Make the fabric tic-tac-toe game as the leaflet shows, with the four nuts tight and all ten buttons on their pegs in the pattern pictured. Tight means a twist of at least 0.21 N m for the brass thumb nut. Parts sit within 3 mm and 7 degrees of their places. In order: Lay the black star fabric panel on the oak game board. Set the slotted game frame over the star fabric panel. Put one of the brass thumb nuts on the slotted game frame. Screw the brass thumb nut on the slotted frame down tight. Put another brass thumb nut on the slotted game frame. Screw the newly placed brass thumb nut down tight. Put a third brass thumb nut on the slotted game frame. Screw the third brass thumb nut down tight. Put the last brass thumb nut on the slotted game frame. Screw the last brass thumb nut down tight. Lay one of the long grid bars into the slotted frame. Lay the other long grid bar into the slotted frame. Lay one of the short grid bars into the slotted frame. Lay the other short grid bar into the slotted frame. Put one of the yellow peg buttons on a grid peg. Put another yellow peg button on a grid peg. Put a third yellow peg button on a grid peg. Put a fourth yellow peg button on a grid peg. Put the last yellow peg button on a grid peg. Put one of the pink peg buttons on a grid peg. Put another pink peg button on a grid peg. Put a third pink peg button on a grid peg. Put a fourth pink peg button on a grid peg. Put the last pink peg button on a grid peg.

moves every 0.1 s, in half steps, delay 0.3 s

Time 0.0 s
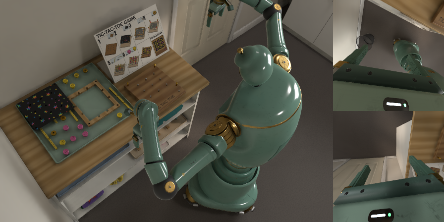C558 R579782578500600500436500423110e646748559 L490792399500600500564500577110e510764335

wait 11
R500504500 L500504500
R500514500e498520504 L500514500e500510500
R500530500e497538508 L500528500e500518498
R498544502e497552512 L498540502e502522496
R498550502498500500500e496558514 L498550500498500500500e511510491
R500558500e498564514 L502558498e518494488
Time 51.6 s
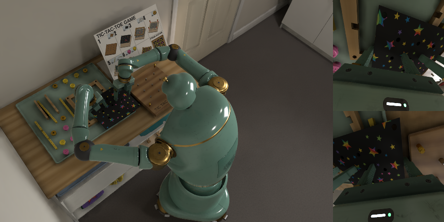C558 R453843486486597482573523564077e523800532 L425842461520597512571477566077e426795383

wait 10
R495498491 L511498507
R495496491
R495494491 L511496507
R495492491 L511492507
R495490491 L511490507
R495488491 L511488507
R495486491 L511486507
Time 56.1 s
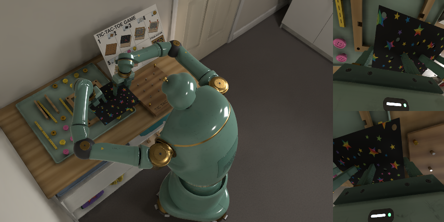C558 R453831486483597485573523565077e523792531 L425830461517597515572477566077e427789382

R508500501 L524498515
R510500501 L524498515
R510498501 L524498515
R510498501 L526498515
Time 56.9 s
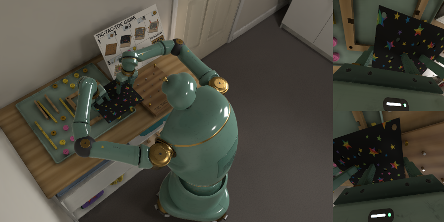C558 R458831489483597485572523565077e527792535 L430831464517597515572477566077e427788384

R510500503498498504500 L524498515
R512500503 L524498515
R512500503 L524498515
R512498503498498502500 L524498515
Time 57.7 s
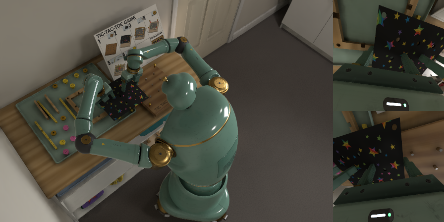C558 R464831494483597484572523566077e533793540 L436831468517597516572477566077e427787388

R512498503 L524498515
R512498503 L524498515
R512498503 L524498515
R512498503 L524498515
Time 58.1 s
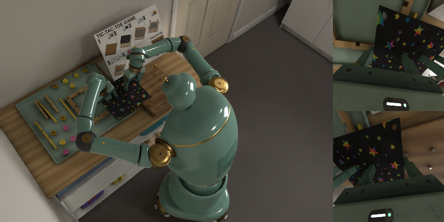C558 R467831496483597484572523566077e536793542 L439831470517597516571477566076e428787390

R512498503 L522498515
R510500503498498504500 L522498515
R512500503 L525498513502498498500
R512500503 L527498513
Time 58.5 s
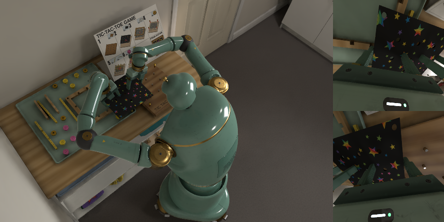C558 R470831498483597484572523566077e539793544 L443831472517597516571477566077e428787392

R512498503500498502500 L525498513
R512498503 L524498515
R512498503498498502500 L524498515
R511498505 L524498515
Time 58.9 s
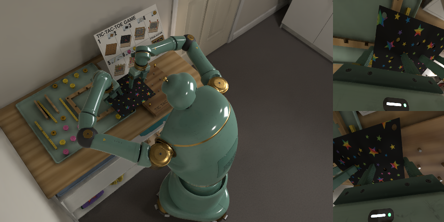C558 R473832500483597484571524566077e543794546 L446831474516597516571477567077e429786394

R512498503 L525498513
R512500503 L523498513
R512500503 L522498515
R512498503 L522500515
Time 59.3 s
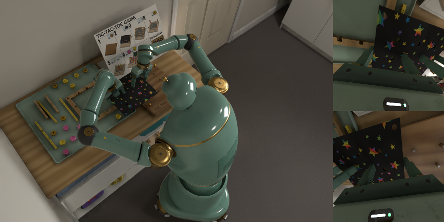C558 R476832502483597484571523566077e546794548 L449831476516597516571477567076e429785397

R512498503 L524500515
R512498503 L525498513
R512500503 L523498513
R512498503 L522498515
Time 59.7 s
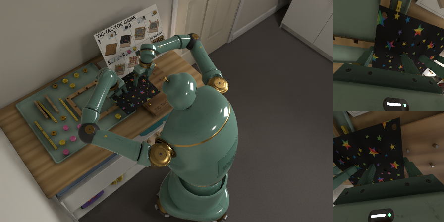C558 R479832504483597484571523566077e549795549 L452831479517597516571477567076e430785399

R509498505500496502500 L525500513502498496500
R509498505 L525498513
R512498503 L523498513
R512498503 L522498515
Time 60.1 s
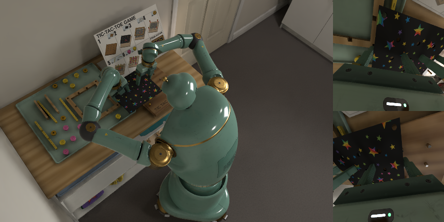C558 R482832506483597484571523566077e552795550 L455832480517597516571477567076e431785401

R512498503 L522500515
R512498503 L522498515
R512500503 L525498513504498498500
R512500503 L525498513
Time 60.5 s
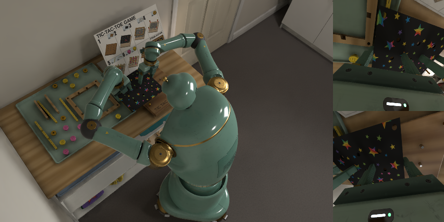C558 R485832508484597484570523567077e556795551 L458832482517597516570477567076e431784404

R512498503 L525498513
R512498503 L522498515
R512498503 L522498515
R512498503 L523498513
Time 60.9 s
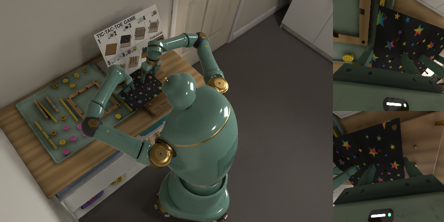C558 R488832510483597485570523567077e559795552 L461832484516597516570477568077e432784406

R512498503 L523498513
R512498503498498502500 L522500515
R511500505 L522498515
R511500505 L522498515
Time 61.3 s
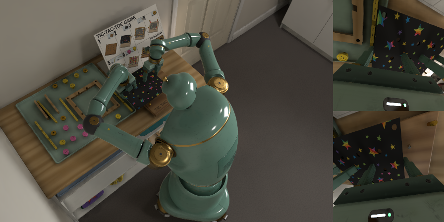C558 R492832512483597484570523567077e563796553 L464832486516597516570477568076e433783409

R512498503 L523498513
R512498503498498502500 L523498513502498498500
R512498503 L523498513
R512500503 L525498513
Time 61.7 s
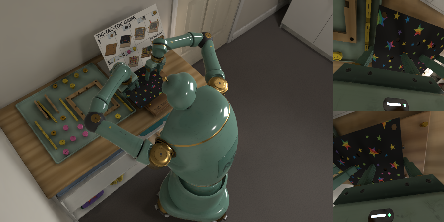C558 R495833514484597484570523568077e567796554 L468832489516597516570477567076e435783411

R512500503 L523498513
R512500503 L523498513
R512498503 L522498515
R511500505498498504500 L522498515
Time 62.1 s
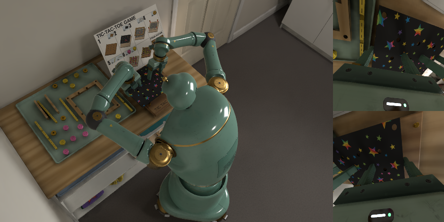C558 R498833516484597484570523568077e571796554 L471832490516597516570477568076e436782414

R512500503 L523500513502498496500
R512500503498498502500 L525500513
R512498503 L523498513
R512498503 L521498512
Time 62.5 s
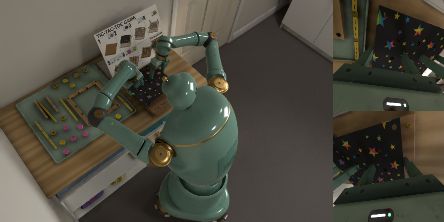C558 R501833519483597484569523568077e575797555 L474832492516597516570477568076e438782416

R510498501 L521498512
R506500499 L519498510
R504500498 L517498510
R502500498 L515498510
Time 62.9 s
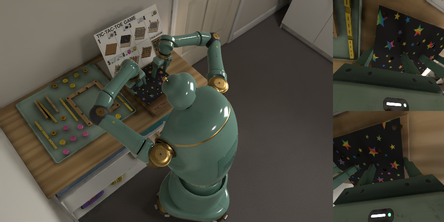C558 R504833521483597483569523568077e578797555 L477832494516597517569477569076e439781419

R500498496 L513498508
R499498494 L511498505
hold
L509498505
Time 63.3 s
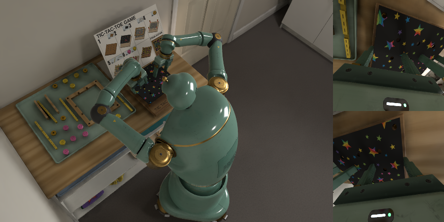C558 R505833522484597484569523568077e580797555 L479832496516597516569477569077e440781421

hold
hold
L509498505
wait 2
L509500505
R497500494
R495502493498498502500 L509502505
R495504493 L509502505
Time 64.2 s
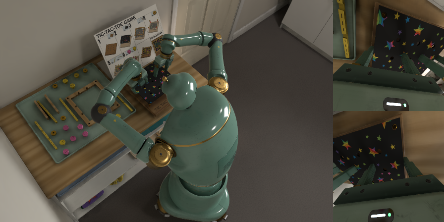C558 R506833522484597484569523568077e581797555 L479832496516597516569477569077e440781421

R495504493500498502500 L509504505502498496500
R497504494 L509504505
R497502494498498502500 L509502505
L509502505504500496500
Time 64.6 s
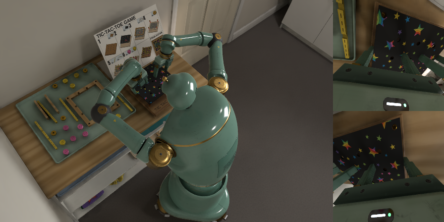C558 R506834522484597484569523568077e581798555 L479833496516597516569477569077e440781421

R495500491498498502500
hold
R495498491
L509496505
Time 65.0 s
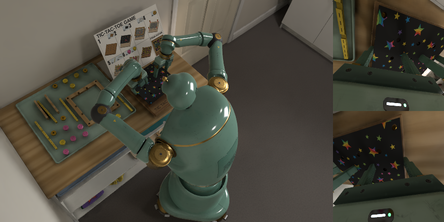C558 R506834522485598484569522569077e581798555 L479834496517597517569477569077e440782421

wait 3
L509498505
R495502491 L509500505
R495504491 L509502505
R495504491 L509504505
R495504491 L509504505
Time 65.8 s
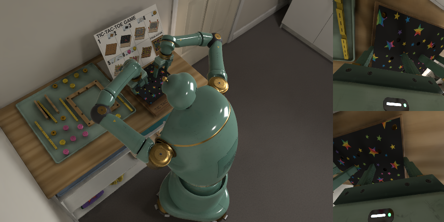C558 R506834522485598484569522569077e580798555 L479834496516597517569477569077e440782421

R497504492 L510504503
R497504492 L509504505
R495504493 L509504505
R495504493 L509502505
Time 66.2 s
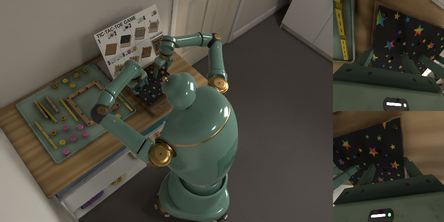C558 R505836522485598484569522569078e580798555 L479835496516597517569477569077e440783421

R495504493 L509502505
R497502492
hold
hold
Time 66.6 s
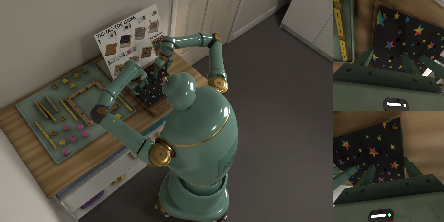C558 R505837522485598484569522569077e580799555 L479836496516597517569477569077e439784421

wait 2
R495500493 L509500505
R497502494 L510502503
R497504494 L510502503
R497504494 L507502505
R497504494 L507504505
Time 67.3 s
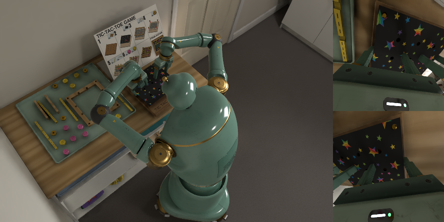C558 R506837522485598484569522569077e581799555 L479837496516597517569477569077e439784421

R497504494 L508504503
L508502503
R497500494
hold
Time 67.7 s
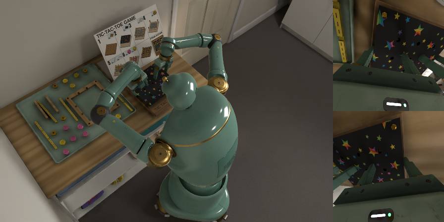C558 R506838522485598484569522569077e581799555 L479838496517597517569476569077e439785421

hold
R498498496 L506498503
R500498498 L504496502
L502498500
R502500498 L500498498
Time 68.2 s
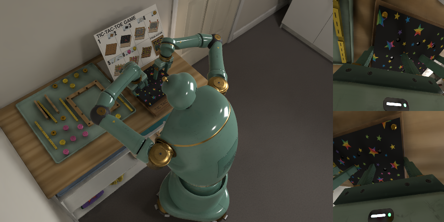C558 R506839522485598484569522569077e581800555 L479839496517597517569476569076e439785421

R502500500
R504498502 L498498498
R506498503 L498498496
R506500501 L496498496
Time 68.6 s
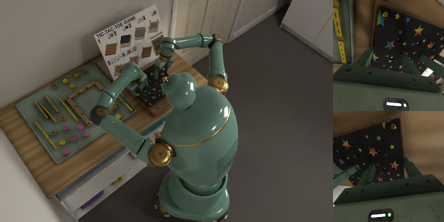C558 R506839522484597484569523569075e581800555 L479839495517597518568475569075e439785420

R506500501 L496498496
R504498502 L496496496
hold
L500498498
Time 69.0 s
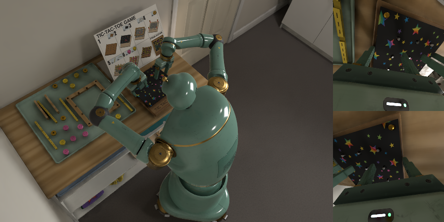C558 R507839523484597483568523569075e583800555 L478838495518597518568475569075e438785419

hold
hold
R502488500 L500490498
R502476502 L498478498
R505462505 L492462497
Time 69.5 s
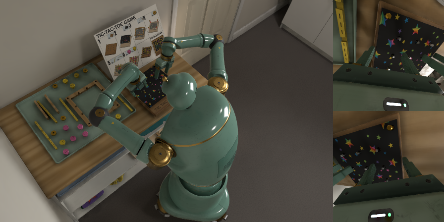C558 R507839523484597483568523569075e583800555 L478838495518597518568475569075e438785419

R513454510 L484454496500500500491
R533458526504502496500 L460462495496500504500
R556468541507502491500 L432478494491502509483
R570478553509502489500 L410494495489504511500
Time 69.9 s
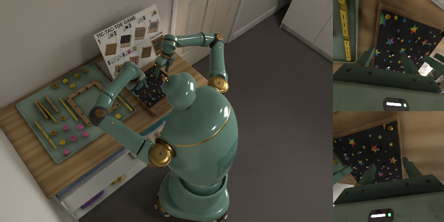C558 R507835524484597483568523569075e583798555 L477834494518597518568475569075e438783418

R578482557512504487500 L398502496488504513490
R584486558514504487500 L394506496488504513500
R586490558512504487500 L394506496488504515491
R582494554512502487500 L404508497488504515500
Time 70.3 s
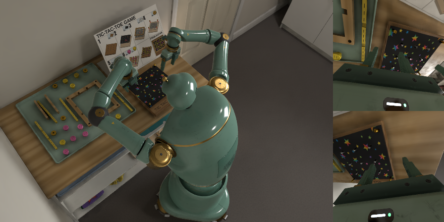C558 R517827532488598487570517569075e592795553 L464829493514598513570481569056e438780416

R573494549509502489500 L418512498490504513497
R562494539507502491500 L442514499493502509500
R553494532507502493500 L462514498495502507500
R545492529 L480512500
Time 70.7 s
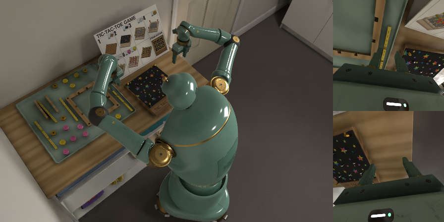C558 R535825544496600496573506568075e605795550 L442830492505600504573494568037e438782418

R543492529 L488512499
R543494529 L492514499
R545496527 L494514499
R545498527 L498516500
